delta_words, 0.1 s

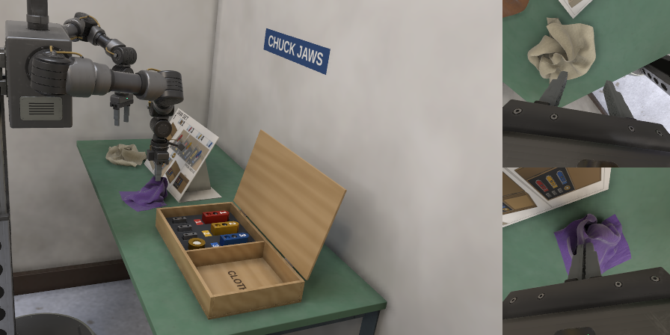R -275 790 1865, 0 100 0, 42 0 -91, 2. L -493 676 2182, 1 100 1, -35 2 -94, 60. Base. Camera 880, 4 35 93, 99 -12 0

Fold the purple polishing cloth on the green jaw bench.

R right 10 down 21 away 5 tipaway 0 close 2 L right 0 B500500500
